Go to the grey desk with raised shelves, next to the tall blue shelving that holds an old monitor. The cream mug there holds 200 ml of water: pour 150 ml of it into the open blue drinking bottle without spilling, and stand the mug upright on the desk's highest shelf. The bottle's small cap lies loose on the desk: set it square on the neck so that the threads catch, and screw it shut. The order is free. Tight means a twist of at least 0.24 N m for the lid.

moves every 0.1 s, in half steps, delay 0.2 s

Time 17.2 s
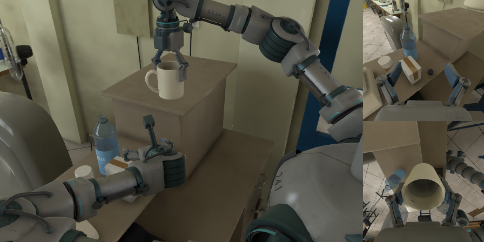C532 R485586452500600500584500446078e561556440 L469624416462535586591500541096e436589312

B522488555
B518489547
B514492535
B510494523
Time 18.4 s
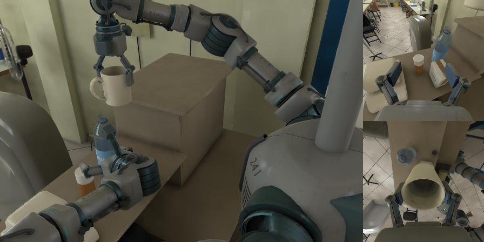C532 R451586443500600500596500471078e527556453 L445624403440534572577500564096e441589295

hold
L504498507500498500500
L506502517500494500500
L508510535500490500500
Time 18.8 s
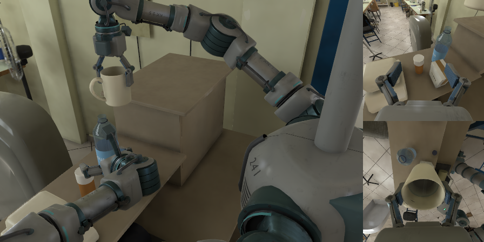C532 R450586443500600500596500471078e527556452 L445624403440535572577500564096e441589295

L509516549500484500500
L512518564500480500500e503512609
L513520572499478503500e511512618
L515522576499476503500e519520620
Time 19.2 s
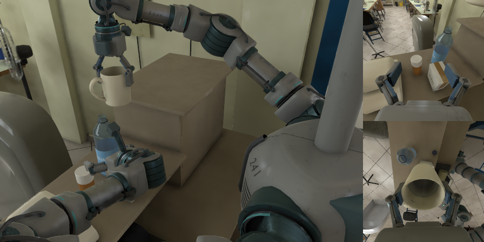C532 R450586443500600500596500471078e527556452 L445626410435535568572499570096e440591307

L515524576500474500500e527528618
Re494498499 L514522574500476500500e536528610
L514522574501476502500e543528605
L514528571500476500500e551534600
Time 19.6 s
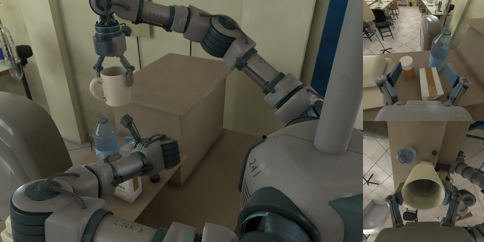C532 R450586443500600500596500471078e527556453 L447632427424535555558500581096e444595333

L512520571500476500500
L512518561501480502500
L512516549501484502500
L507508533500488500500
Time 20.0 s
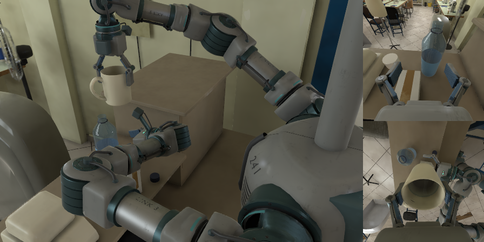C532 R451586443500600500596500471078e527556453 L449638443415535539542500591096e455601355

L503504519500494500500
L502500506
hold
hold
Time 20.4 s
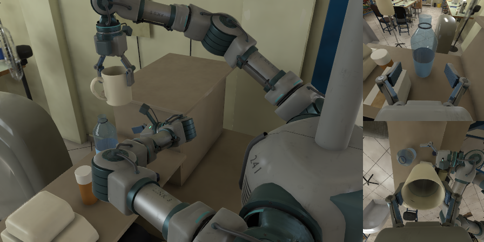C532 R451586444500600500596500471078e527556453 L451641452411534531533501594096e464605365

hold
hold
hold
hold
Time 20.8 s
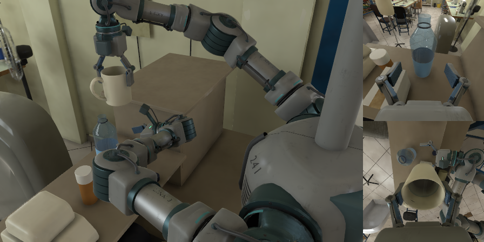C532 R451586443500600500596500471078e527556453 L451641452411534531533500594096e464605365

L500496496
L498496494
L500496493
hold
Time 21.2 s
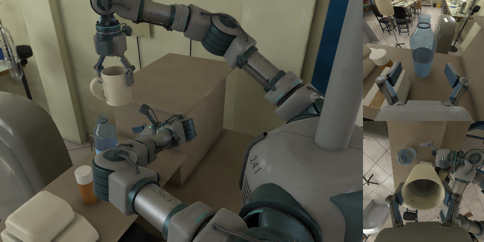C532 R451586443500600500596500471078e527556453 L451641452411534531533500594096e464605365

hold
hold
L493498500
L483502503
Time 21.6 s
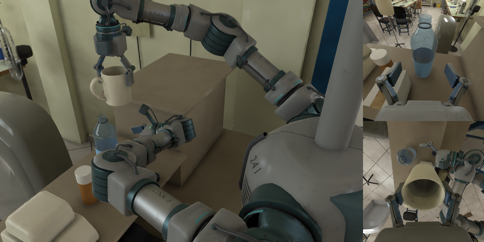C532 R451586443500600500596500471078e527556453 L451641452411534531533500594096e464605365

L471508507
L459514510e500508500
L453516511e501506502
L454514513
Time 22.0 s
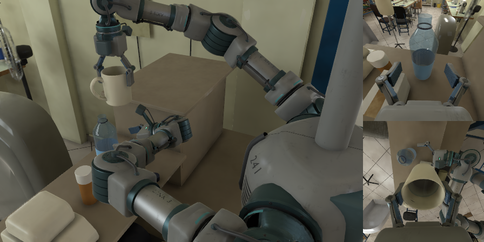C532 R451586443500600500596500471078e527556453 L447642454411534531533500594096e464606365

L458512512
L461512510
L467510507
L471508507
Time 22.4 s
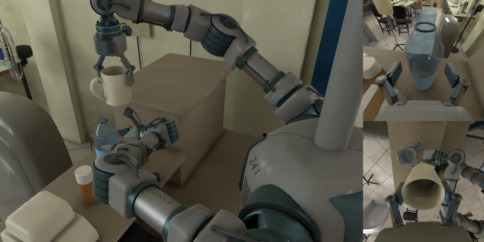C532 R451586443500600500596500471078e527556453 L436646457411534531533501594096e464608365

L479506504
L487502501
hold
hold
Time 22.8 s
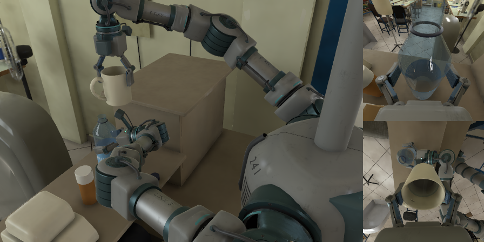C532 R451586443500600500596500471078e527556453 L430649459411534531533501594096e465610365

L501496494
hold
hold
hold
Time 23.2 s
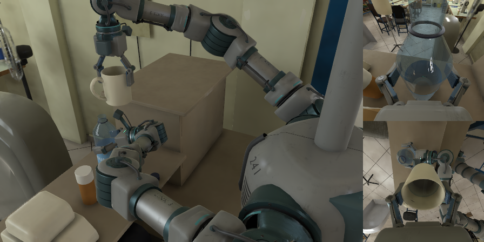C532 R451586443500600500596500471078e527556453 L429649460411534531533500594096e465611365

L502496496500498500460
L502496496500498500460
L502496496500500500460
L501496494500500500460
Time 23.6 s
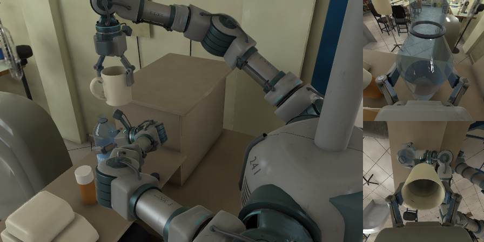C532 R451586443500600500596500471078e527556453 L429649460411534531533500594096e465611366

L501496494500500500490
L500496496500500500490
L501496497500500500490
L502496496
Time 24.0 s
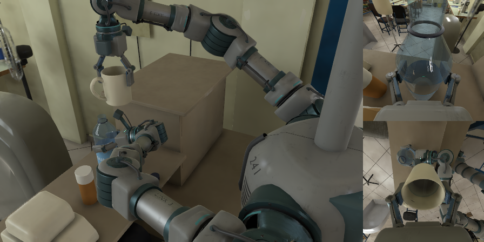C532 R451586443500600500596500471078e527556453 L429649460411534531533501594076e465611366

hold
hold
hold
hold
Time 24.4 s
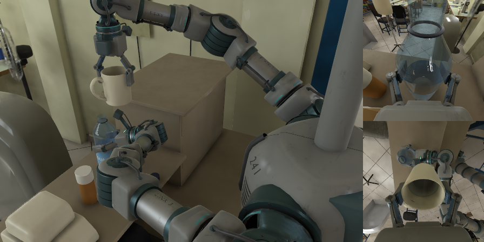C532 R451586443500600500596500471078e527556453 L429649460411534531533501594076e465611366

hold
L502492496
L503486498
L506474498e503486505
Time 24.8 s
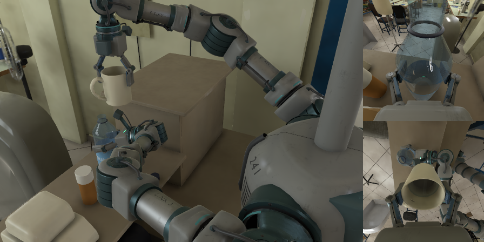C532 R451586443500600500596500471078e527556453 L429649460411534531533501594076e465611366

L511466498e502478503
L519462497
L529464498500498500500
L543470497500496500500
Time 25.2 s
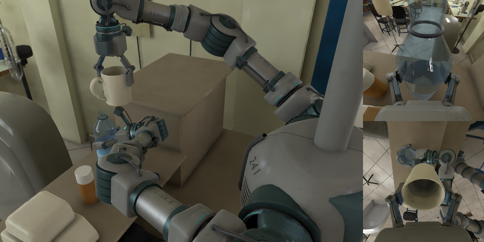C532 R451586443500600500596500471078e527556453 L429646460411535531533501594076e465608366

L555476494500494500500
L566486492501492502500
L574492489501492502500
L577496487e524500520
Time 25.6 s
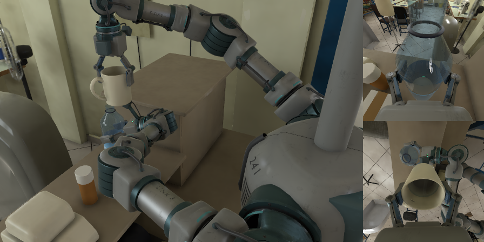C532 R451586443500600500596500471078e527556453 L438640460411535529531501595076e467605368

L576496485e522500519
L576496482500504500500e512500511
L577498480500510500500e505502504
L573494477500514500500e499498498
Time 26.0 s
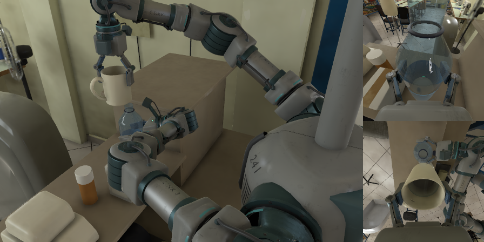C532 R451586443500600500596500471078e527556453 L454639458410534526528500596076e471605372

L575496476500518500500e499500498
L574498475500520500500e495500496
L569496475500520500500e496496498
L559498470500518500500
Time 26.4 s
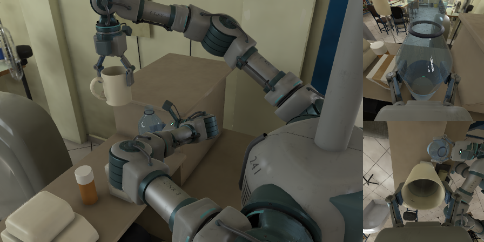C532 R451586443500600500596500471078e527556453 L471639454413534536538501592076e471605372

L546496464500516500500
L527498457500514500500
L507496451500512500500
R507496493 L487496442500510500500e456488457
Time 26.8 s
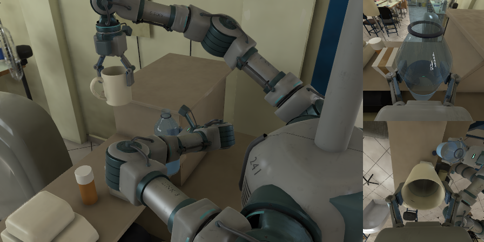C532 R451586443500600500596500471078e526557452 L484639448419534548551501586076e469604370

R516498488500502500500 L473498434500508500500
R526498481500504500500 L469498432500506500500
R536500475500506500500 L467496433500506500500
R546502468500508500500 L467496433500506500500
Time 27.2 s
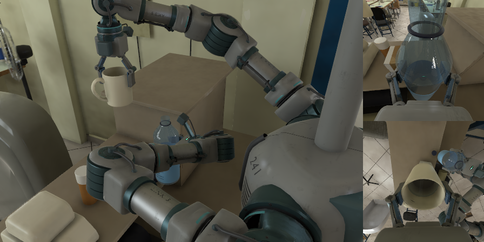C532 R452586443500600500595500470078e528556454 L482639437423534554558501581076e460602362

R554504466500510500500 L467498433500506500500
R559504463500510500500 L468498435500506500500e463480431
R560506460500510500500e536492523 L469496437500506500500e467476429
R558506461499510498500e531490519 L475496445500506500500e473484434
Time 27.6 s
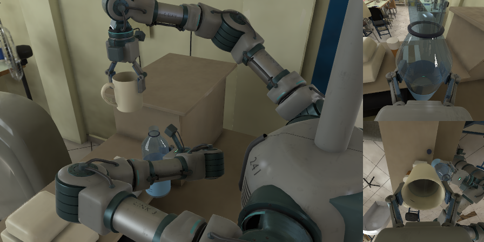C532 R460588438499600500594501465078e535555460 L475639424426534558562501578076e451601347

R555504463499510498500e527492516 L481498455500504500500e479490445
R547502470500508500500e522496512 L488498470500502500500
R539500475500506500500e517496508 L493498481
R527500483499506498500e508500505 L496496490
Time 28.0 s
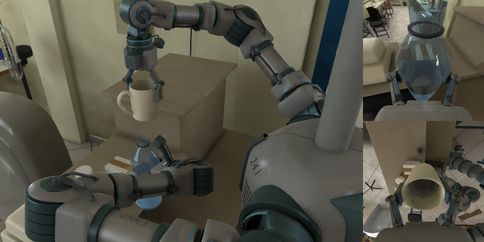C532 R472591430500600500591500458078e543553465 L469639412429534562566500575076e445597334

R517498489e503500501
hold
hold
R502492496 L503496498500502500500
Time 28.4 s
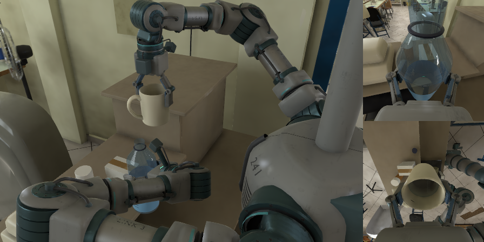C532 R479593426500600500589500454078e547552467 L467639409430535562566501575076e444597331

hold
R502494496
hold
hold
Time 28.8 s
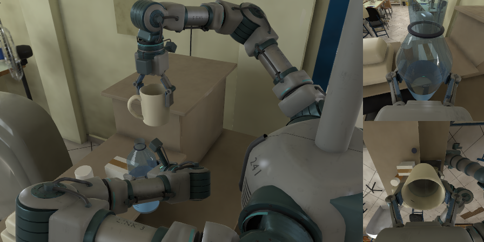C532 R480592426500600500589500454078e547552466 L468639409430535563567501574076e444597331

hold
hold
R501494494
hold
